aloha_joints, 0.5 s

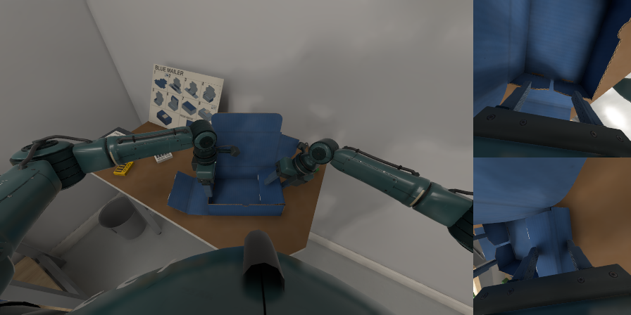R joints 57 37 -74 89 82 -60 36, 491 -88 66, 7 48 -87, 15 -87 -47, 57. L joints 67 34 -83 95 70 -86 -24, 461 134 82, 1 1 -100, -100 -8 -1, 80. Torso joints 496. Base. Camera 107 8 575, 70 7 -71, 10 -99 0
[1.175, 0.587, -1.456, 1.658, 1.222, -1.496, -0.424, 0.73, 0.988, 0.652, -1.287, 1.553, 1.423, -1.056, 0.631, 0.52, 0.496, 0.000, 0.000, 0.000]

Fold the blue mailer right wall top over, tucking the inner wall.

[1.164, 0.581, -1.462, 1.631, 1.225, -1.486, -0.440, 0.73, 0.969, 0.602, -1.479, 1.782, 0.590, -1.173, 1.198, 0.24, 0.495, 0.000, 0.000, 0.000]
